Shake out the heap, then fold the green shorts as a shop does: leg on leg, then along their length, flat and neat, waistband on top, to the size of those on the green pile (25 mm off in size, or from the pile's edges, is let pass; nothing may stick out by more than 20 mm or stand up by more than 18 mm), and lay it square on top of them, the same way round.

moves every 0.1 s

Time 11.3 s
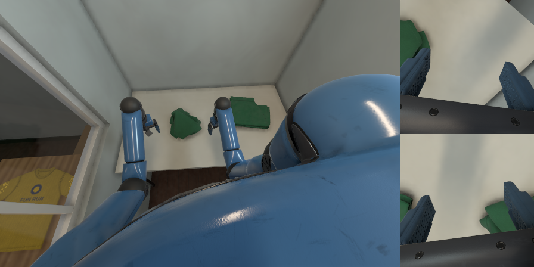C561 R523692362500600500411500454094e536650285 L429672342500600500411500454094e438638267 E473561

hold
B501500498
B505501494
B511501488
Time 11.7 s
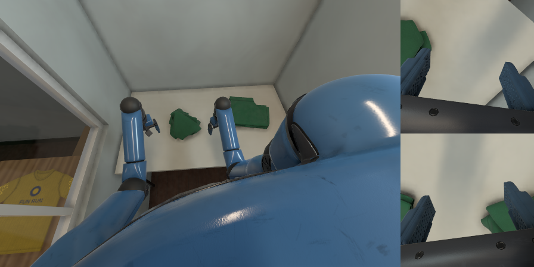C561 R523692362500600500411500454094e536650285 L429671343500600500411500454094e437638267 E473561

B516502482
B520502476
B524503471
B528503468
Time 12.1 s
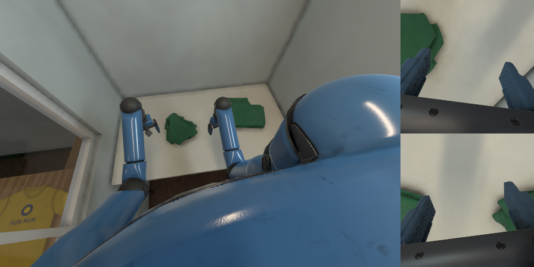C561 R523692362500600500411500454094e537650284 L429672342500600500411500454094e438638265 E473561

B530503465
B532503462
B533503460
B534503460
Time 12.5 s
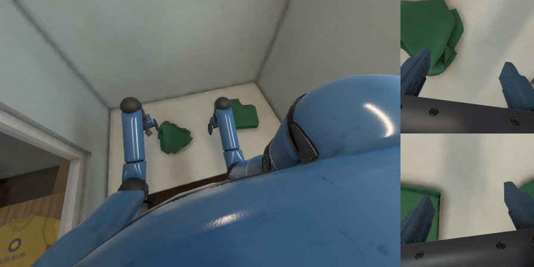C561 R523692362500600500411500454094e537650284 L429672342500600500411500454094e438638265 E473561

B533503461
B532503463
B530503465
B527503468
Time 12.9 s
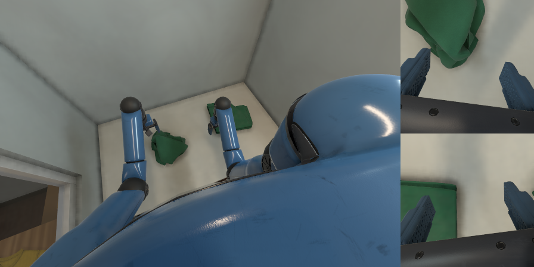C561 R523693362500600500411500454094e537650284 L429672342500600500411500454094e438638264 E473561

B522503472
B518502478
B514502483
B510501489
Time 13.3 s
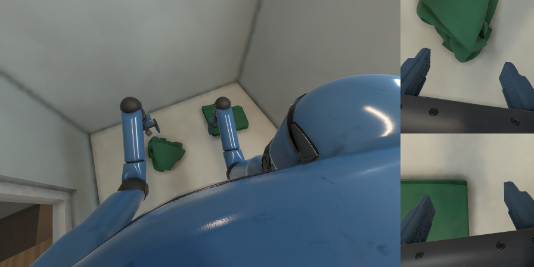C561 R523693362500600500411500454094e537650284 L429672342500600500411500454094e438638266 E473561

B504500495
hold
hold
hold
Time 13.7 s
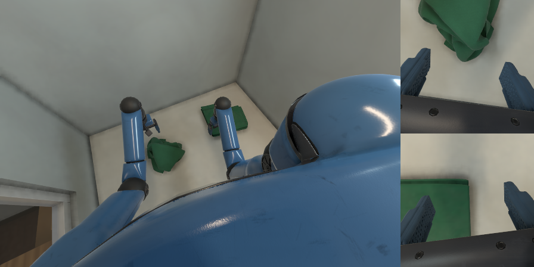C561 R523692362500600500411500454094e536650285 L429672342500600500411500454094e437638267 E473561

hold
hold
hold
hold
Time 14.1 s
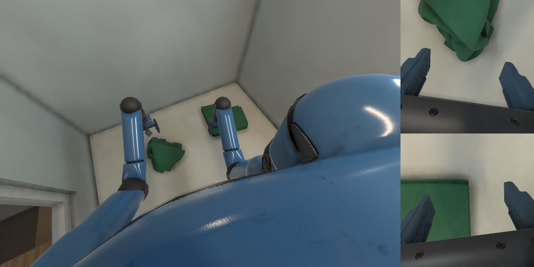C561 R523693362500600500411500454094e537650285 L429672342500600500411500454094e438638267 E473561

hold
hold
E505499
E526496
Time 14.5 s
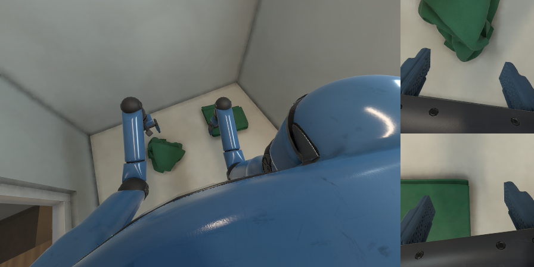C560 R525692362500600500411500455094e537650284 L430672343500600500410500456094e438638268 E474561

E556492
E582489
E591488
E578489
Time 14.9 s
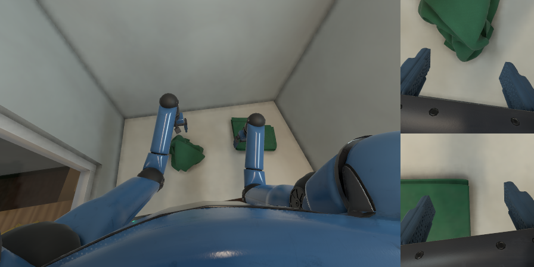C558 R560693348500600500402500483094e550651270 L464672357500600500401500483094e450639282 E490559

E549493
hold
hold
L500500500
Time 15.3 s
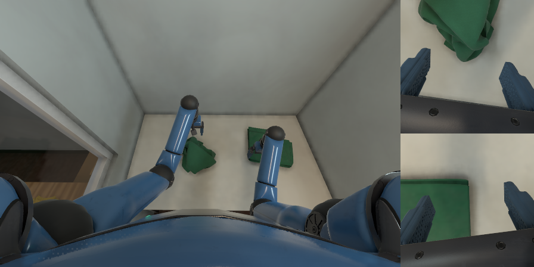C557 R579694335500600500400500500094e556652260 L486673360500600500400500500094e460639289 E500557

hold
hold
hold
R493497506501501500497 L489499495503500500500
R484495513502503500490 L476499490506500500500
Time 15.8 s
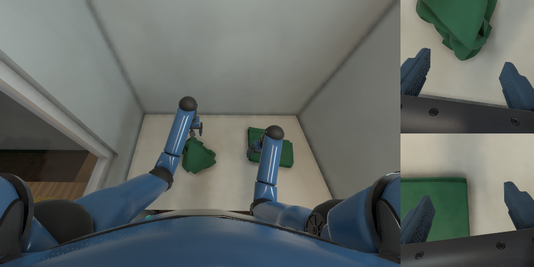C557 R576693337500600501400500501094e555651261 L482673359500600503400500500094e458641287 E500557

R474493519503505499500 L464500484508500500500
R467492524504506499483 L455500481511500500500
R464491527505507500500 L453500481512500500500
R464491526505507500493 L455500482512500500500
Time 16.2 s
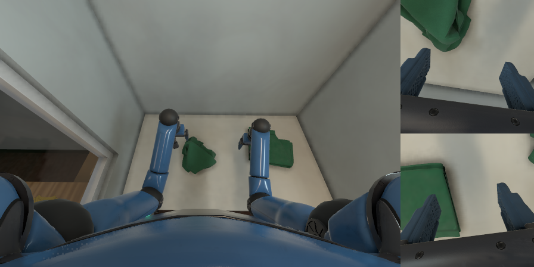C557 R563690348502600507401501511071e554651266 L464673351501598520400501500094e450649271 E500557

R464492526504507500500 L457500483512500501500
R464493526504507500493 L460499484511500501500
R463493526504506500500 L462499486510500500500
R462494525504506500494 L464499487509500500500
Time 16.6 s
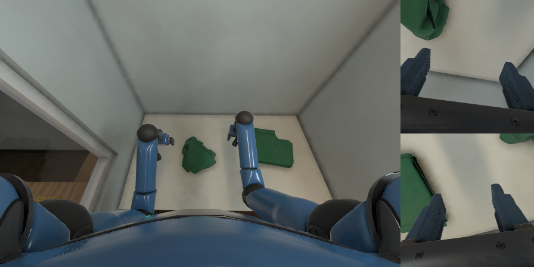C557 R545687360503599513402501521057e549648274 L445672344501593536400501500094e443653253 E500557

R461494524503507500500 L465499487507500501500
R460493523502507500493 L466498487504500501500
R459493523502506500500 L467497488503500500500
R458495523502506499494 L469497489504500500500
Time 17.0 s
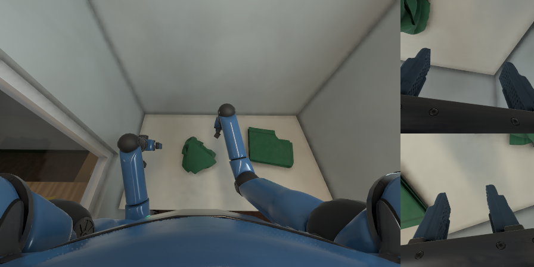C557 R528684370506599515405501532044e543644284 L431671339501590543400501501094e443653244 E500557

R458495522502507499500 L470496489504500501500
R457494521503507500493 L471496489503500501500
R456495521503507500500 L473495491503499500500
R457495520502506500497 L476495492503499500500
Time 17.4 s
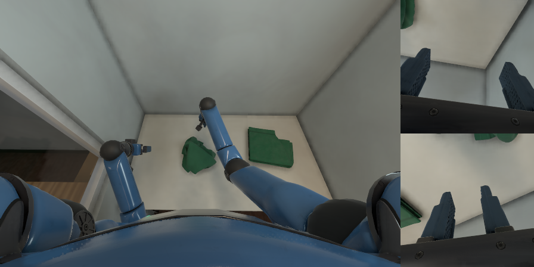C557 R508682380509598518409501542034e533636294 L418669334501588548400500500094e445653240 E500557

R465496516501505500500 L481496494503500500500
R475497511501503500500 L487497497
R487498505 L494498498501500501500
L499499499
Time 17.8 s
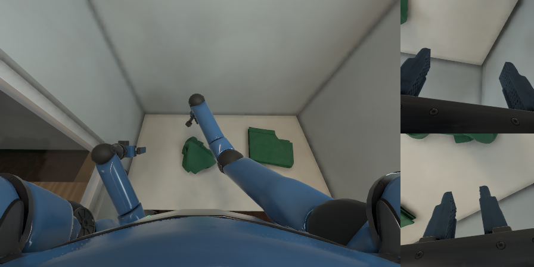C557 R499681383510598518411501545034e526629300 L413668333500587550400500501094e446653239 E500557

hold
hold
hold
R500500501500501500500
